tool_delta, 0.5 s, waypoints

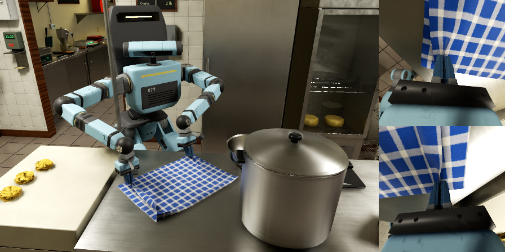R -279 731 1058, 0 100 0, -74 0 -67, 2. L -1 728 1285, 18 96 -20, -74 0 -67, 3. Camera 757, 0 40 92, 100 0 0

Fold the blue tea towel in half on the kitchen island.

R500501510500500500498 L499499510500500500502
